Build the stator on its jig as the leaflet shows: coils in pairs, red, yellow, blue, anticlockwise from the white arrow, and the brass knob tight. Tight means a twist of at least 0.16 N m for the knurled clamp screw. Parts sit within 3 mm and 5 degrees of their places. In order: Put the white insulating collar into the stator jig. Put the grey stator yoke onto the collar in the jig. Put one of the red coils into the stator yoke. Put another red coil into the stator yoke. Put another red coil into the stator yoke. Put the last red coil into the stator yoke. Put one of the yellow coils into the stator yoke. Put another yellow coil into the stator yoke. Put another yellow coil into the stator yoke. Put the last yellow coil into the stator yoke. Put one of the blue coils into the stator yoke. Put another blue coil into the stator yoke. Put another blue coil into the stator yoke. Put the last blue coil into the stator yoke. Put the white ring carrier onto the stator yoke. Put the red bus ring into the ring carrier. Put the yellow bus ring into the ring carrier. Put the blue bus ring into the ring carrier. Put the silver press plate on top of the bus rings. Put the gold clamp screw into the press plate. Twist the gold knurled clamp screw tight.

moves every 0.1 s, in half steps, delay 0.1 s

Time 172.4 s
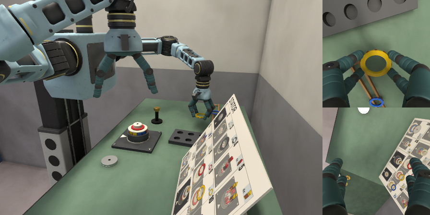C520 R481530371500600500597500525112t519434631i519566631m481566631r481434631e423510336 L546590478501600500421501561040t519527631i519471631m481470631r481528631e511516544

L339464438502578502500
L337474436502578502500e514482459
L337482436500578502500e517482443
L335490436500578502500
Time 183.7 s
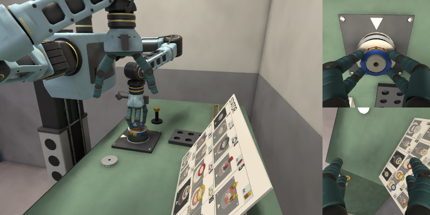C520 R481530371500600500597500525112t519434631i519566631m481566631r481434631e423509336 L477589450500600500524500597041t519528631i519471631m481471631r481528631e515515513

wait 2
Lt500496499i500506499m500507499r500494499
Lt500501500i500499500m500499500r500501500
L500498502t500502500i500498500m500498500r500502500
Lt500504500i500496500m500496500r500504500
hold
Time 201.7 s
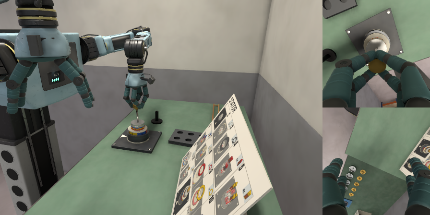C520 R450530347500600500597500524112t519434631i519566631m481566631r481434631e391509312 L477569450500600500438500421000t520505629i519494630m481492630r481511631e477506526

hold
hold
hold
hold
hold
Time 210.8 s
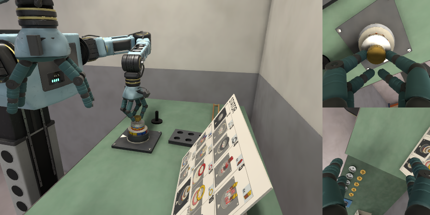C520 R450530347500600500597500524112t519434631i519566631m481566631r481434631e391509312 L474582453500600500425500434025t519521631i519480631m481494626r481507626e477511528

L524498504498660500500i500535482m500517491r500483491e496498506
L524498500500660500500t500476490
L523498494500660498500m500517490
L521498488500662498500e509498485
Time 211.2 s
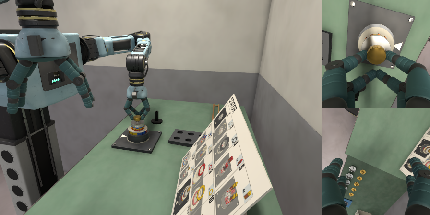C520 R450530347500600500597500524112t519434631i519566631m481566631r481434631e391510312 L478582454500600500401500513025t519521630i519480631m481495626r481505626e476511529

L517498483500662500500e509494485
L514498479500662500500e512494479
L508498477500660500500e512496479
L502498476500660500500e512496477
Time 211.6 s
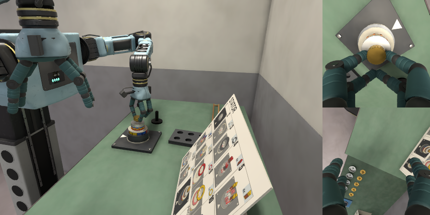C520 R450530347500600500597500524112t519434631i519566631m481566631r481434631e391509312 L481582453500600500438500579025t519521630i519480631m481495626r481505626e478511527

L496498476500660500500e512496475
L492498477500662500500e512502475
L486498479500662500500e510500477
L481498482500662500500e510502479
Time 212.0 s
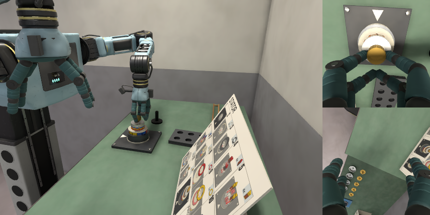C520 R450530347500600500597500524112t519434631i519566631m481566631r481434631e391509312 L482582449500600500520500598025t519521630i519480631m481495626r481505626e479510523

L477498486500660500500e508500483
L475498490500660500500e505496484
L472498496500660500500
L472498502500662500500
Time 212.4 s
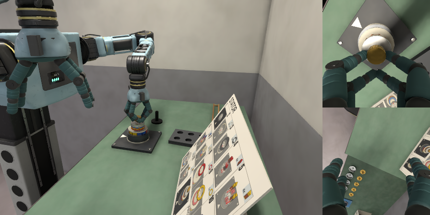C520 R450530347500600500597500524112t519434631i519566631m481566631r481434631e391509312 L480582445500600500588500547025t519520630i519480631m481495626r481505626e481510520

L473498508500662500500
L475498512500660500500e497496506
L478498518500660500500e495496512
L482498521500656500500e493492513
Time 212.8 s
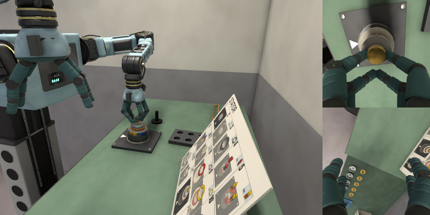C520 R450530347500600500597500524112t519434631i519566631m481566631r481434631e391509312 L475582445500600500592500462025t519520630i519480631m481495626r481505626e481511520

L486498521500636500500
L492498519498610500500t500482494i500528488m500513493r500487493
L495498514498570500500t500494498i500510497m500505498r500495498
L497496506500530500500t500501500i500499500m500499500r500501500
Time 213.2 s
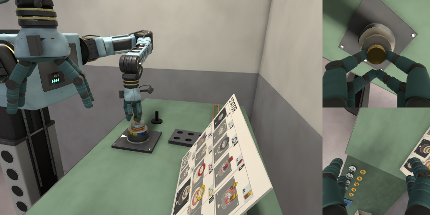C520 R449530347500600500597500524112t519434631i519566631m481566631r481434631e391510312 L473582448500600500529500404025t519521630i519480631m481495626r481505626e479510523

L500498496500466498500t500503500i500497500m500497500r500503500
L505498488500410500500t500504500i500495500m500495500r500505500
L509498483500370500500t500506500i500495500m500487503r500513503e509498485
L513498483500352500500t500504501m500485504r500515504e508494479
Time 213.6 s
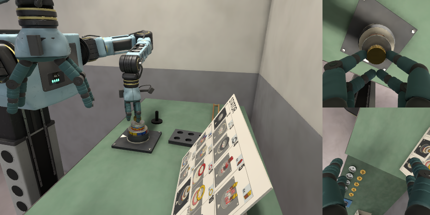C520 R450530347500600500597500524112t519434631i519566631m481566631r481434631e391510312 L473582448500600500533500406031t519524630i519476631m481492626r481508626e479510523

L517498485500344500500t500501501i500499500m500486504r500514504
L519500490500342500500t500499500m500491502r500509502
L523498494500340500500m500494501r500505501
L522500500500340500500r500503501e500498498
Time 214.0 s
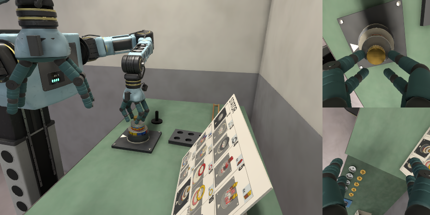C520 R449530347500600500597500524112t519434631i519566631m481566631r481434631e391509312 L475582446500600500587500451038t519527631i519473631m481478630r481522630e480510520

L522500506500340500500
L521500510500340500500
L519498516500342500500r500501500
L516498519500342500500
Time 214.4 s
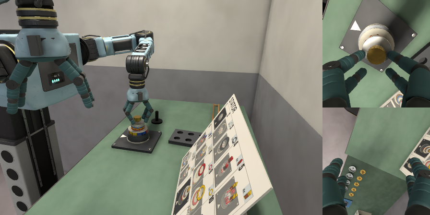C520 R450530347500600500597500524112t519434631i519566631m481566631r481434631e391510312 L479582446500600500589500545037t519526631i519474631m481474631r481526631e480510520

L512500523500342500500e492496519
L508500525500340500500
L502500526500340500500
L496500526500340500500
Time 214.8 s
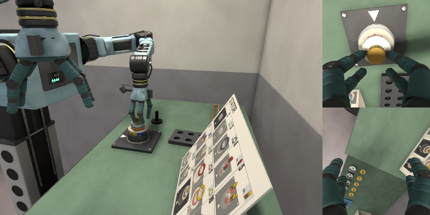C520 R450530347500600500597500524112t519434631i519566631m481566631r481434631e391509312 L482582449500600500524500597037t519526631i519474631m481474631r481527631e479510523

L490500525500340500500e488502523
L486500523500340500500e488498523
L482498521500340500500
L479498516500342500500
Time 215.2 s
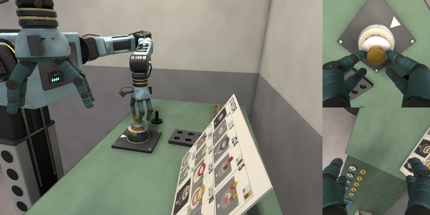C520 R450530347500600500597500524112t519434631i519566631m481566631r481434631e391509312 L481582452500600500441500581037t519526631i519474631m481474631r481527631e477511527

L475498512500342500500
L473500506500342500500e500500502
L472500500500340500500e502496496
L472500496500340502500e505496492
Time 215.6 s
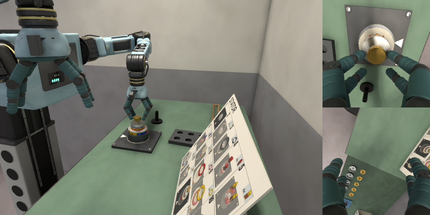C520 R450530347500600500597500524112t519434631i519566631m481566631r481434631e391509312 L478582454501600500400501507037t519526631i519474631m481474631r481527631e476511529

L477500490500340500500e507498489
L479498486500348500500
L485500489500388500500
hold
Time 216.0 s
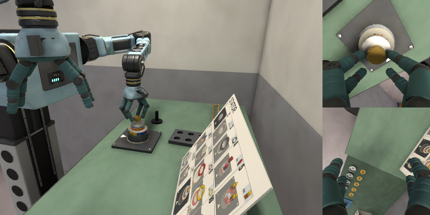C520 R449530347500600500597500524112t519434631i519566631m481566631r481434631e391509312 L474582453500600500430500429037t519526631i519474631m481474631r481527631e477511528

hold
hold
hold
hold
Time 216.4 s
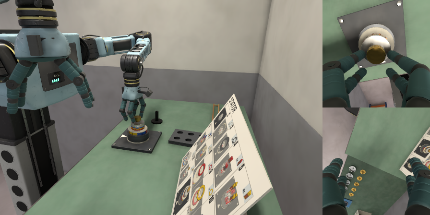C520 R450530347500600500597500524112t519434631i519566631m481566631r481434631e391509312 L473582452500600500452500412037t519526631i519474631m481474631r481527631e478511527

Lt500495500i500506500m500505500r500494500
L500500502500504500500t500489500i500512500m500511500r500488500
L502500504500524500500t500489500m500511500r500488500
L503500508500550500500t500497499i500507498m500505499r500494498
L509502513500590500500t500490495i500521491m500514493r500485493
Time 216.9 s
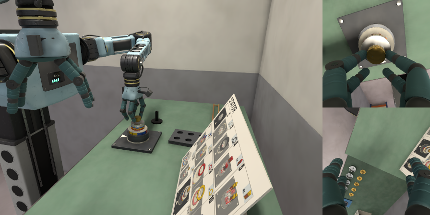C520 R450530347500600500597500524112t519434631i519566631m481566631r481434631e391509312 L473582452500600500451500413028t519522631i519478632m481480631r481520631e478511527

L515502515500622500500t500482491i500533483m500524487r500476486e493498513
L519500514500644500500t500480491i500534482m500525486r500476486e493494513
L521498510500654500500t500476490i500535481m500519489r500481489e495492510
L522498504500658500500m500517491r500483491e500498502
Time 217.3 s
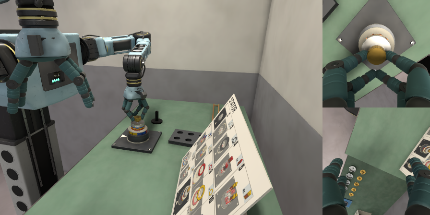C520 R450530347500600500597500524112t519434631i519566631m481566631r481434631e391509312 L475582454500600500411500454025t519521630i519480631m481494625r481505625e477511528

L522498498500660500500e502498498
L523498494498660500500e503498494
L521498490498660500500e505496488
L517498483500660500500
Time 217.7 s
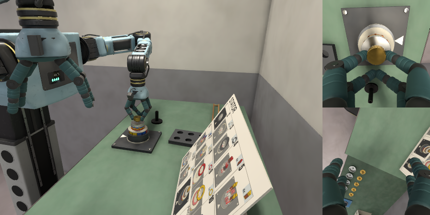C520 R450530347500600500597500524112t519434631i519566631m481566631r481434631e391509312 L479582454500600500408500538024t519520630i519480631m481494626r481505626e477511528

L512498481500660498500
L508498479500660498500
L502498476500660500500e512498477
L496498476500660500500e512496475
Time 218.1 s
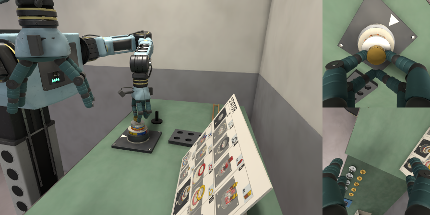C520 R450530347500600500597500524112t519434631i519566631m481566631r481434631e391509312 L482582452500600500459500591024t519520630i519480631m481494626r481505626e478511526

L492498477500660500500e512496475
L486498479500660500500e510496477
L481498482500660500500e508496479
L477498486500660500500
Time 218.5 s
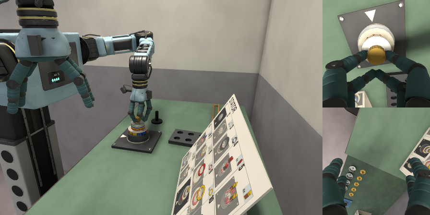C520 R450530347500600500597500524112t519434631i519566631m481566631r481434631e391509312 L481583447500600500553500585024t519520630i519480631m481494626r481505626e480510522

L475498490500658500500
L474498496500658500500
L474498502500660500500e502500498
L473498508500660500500e500498504
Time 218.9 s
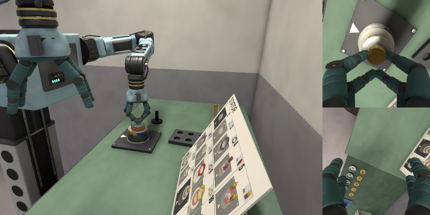C520 R450530347500600500597500524112t519434631i519566631m481566631r481434631e391510312 L478583445500600500599500514024t519520630i519480631m481494626r481505626e481511520

L475500512500660500500e497494506
L479500516500660500500e495496512
L482498521500656500500e493496515
L486498519500636500500
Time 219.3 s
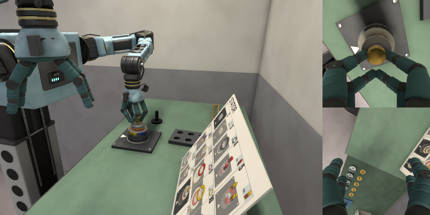C520 R449530347500600500597500524112t519434631i519566631m481566631r481434631e391509312 L474583446500600500574500433024t519520630i519480631m481494626r481505626e480510521

L491498517500608500500t500482494i500528488m500513493r500487493
L495498512500570500500t500494498i500510497m500505498r500496498
L497496506500528500500t500501500i500499500m500499500r500501500
L500496496500466500500t500503500i500497500m500497500r500503500
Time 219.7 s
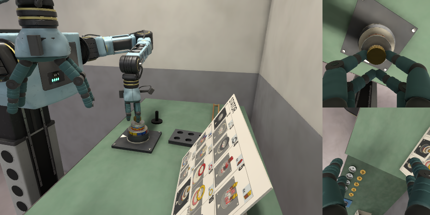C520 R450530347500600500597500524112t519434631i519566631m481566631r481434631e391509312 L473583449500600500519500402025t519521630i519479631m481494626r481505626e479510523

L503498488500410500500t500505500i500495500m500495500r500504500e505498486
L508498483500370500500t500506501i500495500m500487503r500514503e508498481
L513500483500350498500t500506501m500485504r500516504e508496479
L517500485500344498500t500501501i500499500m500487504r500515504e507500485
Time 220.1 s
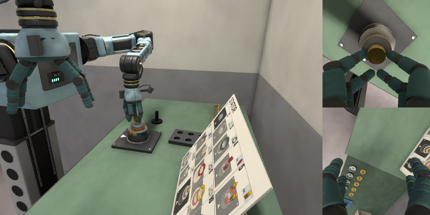C520 R449530347500600500597500524112t519434631i519566631m481566631r481434631e391509312 L473582447500600500550500413035t519526630i519475631m481489627r481510627e480510522

L519500490500342500500m500491502e505502488
L523498494500342500500r500505501e503500492
L522498500498340500500r500503501
L524498506500340500500m500498501
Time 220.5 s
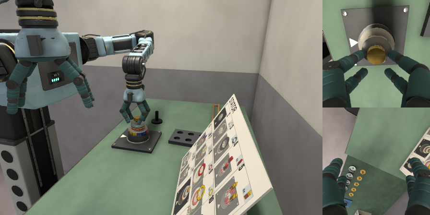C520 R450530347500600500597500524112t519434631i519566631m481566631r481434631e391509312 L476582445500600500598500481038t519527631i519473631m481476631r481524631e481510520

L521500510500340500500
L519500516500342500500m500499500r500501500e495498512
L516500519500340500500
L512498523500340500500
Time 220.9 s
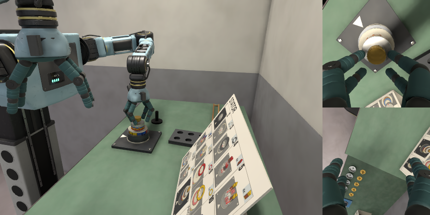C520 R450530347500600500597500524112t519434631i519566631m481566631r481434631e391509312 L480582446500600500578500563037t519527631i519473631m481474631r481526631e480511521

L508498525500340500500
L502500526500342500500e490502523
L496500526500342500500e488496525
L490500525500342500500
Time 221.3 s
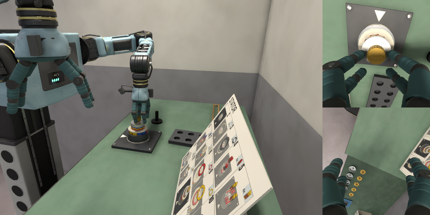C520 R450530347500600500597500524112t519434631i519566631m481566631r481434631e391509312 L482582450500600500502500600037t519527631i519473631m481474631r481527631e479511524

L486500523500340500500
L480498520500340500500
L479500516500340500500e493500513
L475500512500340500500e495498508
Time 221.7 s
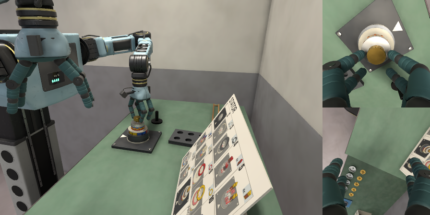C520 R449530347500600500597500524112t519434631i519566631m481566631r481434631e391510312 L480582453500600500425500566037t519527631i519473631m481474631r481527631e477511528

L473500506500340500500e497496506
L474500500500340500500
L474498494500340500500
L477498490500342500500
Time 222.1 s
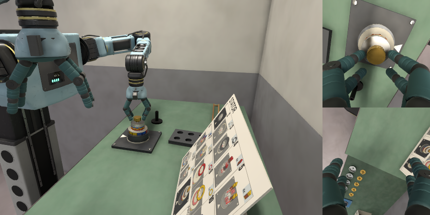C520 R449530347500600500597500524112t519434631i519566631m481566631r481434631e391510312 L477582454500600500401500485037t519527631i519473631m481474631r481527631e476511529

L479498486500348500500e509500483
L485500491500390500500
L490500495500436500500
hold
